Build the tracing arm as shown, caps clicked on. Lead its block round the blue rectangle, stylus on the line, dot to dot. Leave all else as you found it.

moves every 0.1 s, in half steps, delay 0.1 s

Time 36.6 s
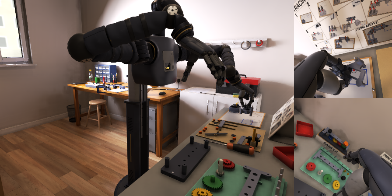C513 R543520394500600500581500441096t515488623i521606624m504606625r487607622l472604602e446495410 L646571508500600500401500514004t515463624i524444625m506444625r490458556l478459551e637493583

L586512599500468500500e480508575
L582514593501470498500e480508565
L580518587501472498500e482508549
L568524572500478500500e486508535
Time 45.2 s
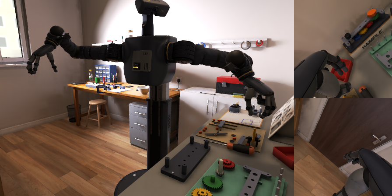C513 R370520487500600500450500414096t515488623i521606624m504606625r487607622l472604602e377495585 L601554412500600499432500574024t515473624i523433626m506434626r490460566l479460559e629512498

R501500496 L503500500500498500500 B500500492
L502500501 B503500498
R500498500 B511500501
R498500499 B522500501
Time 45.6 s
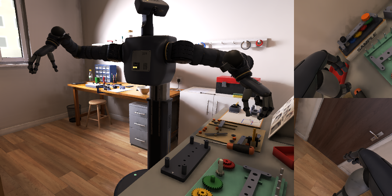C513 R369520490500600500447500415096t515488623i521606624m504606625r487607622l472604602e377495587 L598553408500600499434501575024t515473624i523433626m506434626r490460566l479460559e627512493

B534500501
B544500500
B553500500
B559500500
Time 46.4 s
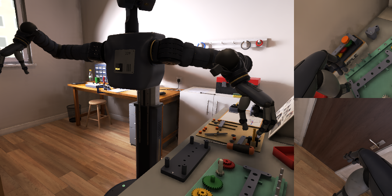C513 R345520452500600500447500415096t515488623i521606624m504606625r487607622l472604602e352495547 L574554371500600499434500575024t515473624i523433626m506434626r490460566l479460559e603512453

B554500500
B547500500
B539500500
B528500500
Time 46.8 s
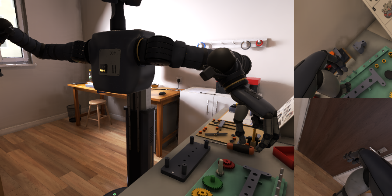C513 R333520432500600500447500415096t515488623i521606624m504606625r487607622l472604602e341495529 L562554351500600500434500575024t515473624i523433626m506434626r490460566l479460559e591512435

B516500500
hold
hold
hold
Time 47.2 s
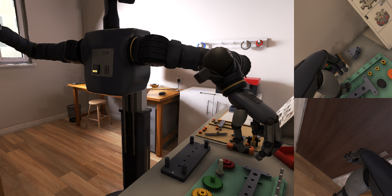C513 R330520426500600500447501415096t515488623i521606624m504606625r487607622l472604602e339495525 L559554346500600500434500575024t515473624i523433626m506434626r490460566l479460559e589511432

hold
hold
hold
hold
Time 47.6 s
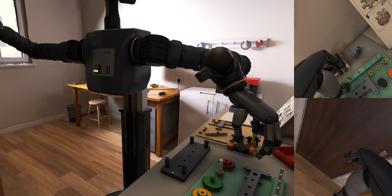C513 R330520427500600500447500415096t515488623i521606624m504606625r487607622l472604602e339495526 L559554346500600499434500575024t515473624i523433626m506434626r490460566l479460559e589512432

hold
L515510481500496500500t500506500i500494500m500493500
L529522456500490500500t500515500i500485500m500485500
L541536430500486500500t500520500i500480500m500480500
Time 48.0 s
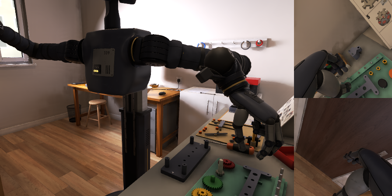C513 R330520428500600500447500415096t515488623i521606624m504606625r487607622l472604602e339495526 L561554345500600499433500574026t515474624i523433626m506433626r490460566l479460559e589511431

L551548413500484500500e497496435
L555560411500482500500e492498425
L555566416500482500500e489492423
L550564428498484499500
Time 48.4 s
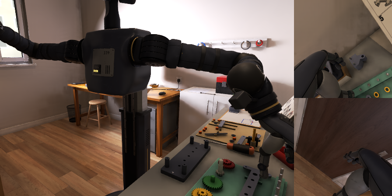C513 R330520427500600500447500415096t515488623i521606624m504606625r487607622l472604602e339495526 L571565328499600500424499565064t515493624i524413626m506413626r490460566l479460559e589510417

L542556442498488499500
L530542458498492499500
L518528473498494499500
L507514488498496499500
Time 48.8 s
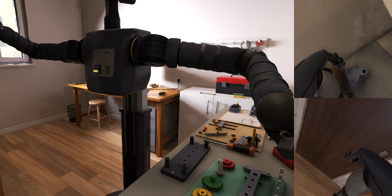C513 R330520427500600500447500415096t515488623i521606624m504606625r487607622l472604602e339495526 L581577315500600500419500558066t515494624i524413626m506413626r490460566l479460559e586507403

L502504497
hold
hold
L498514499
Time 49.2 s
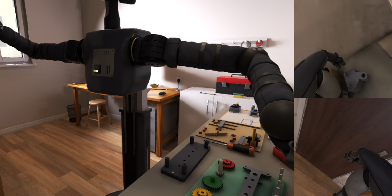C513 R330520427500600500447500415096t515488623i521606624m504606625r487607622l472604602e339495526 L582579313500600500418500557066t515494624i524413626m506413626r490460566l479460559e585506401

L497530498500502500500e495486484
L498532499e495478481
L500528500e493484480
L500520500e495488486
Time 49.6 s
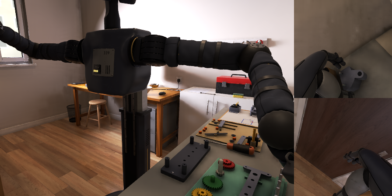C513 R330520427500600500447500415096t515488623i521606624m504606625r487607622l472604602e339495526 L582585313500600500418500557066t515494624i524413626m506413626r490460566l479460559e584503398

L500512500e498488493
L500506503
hold
hold
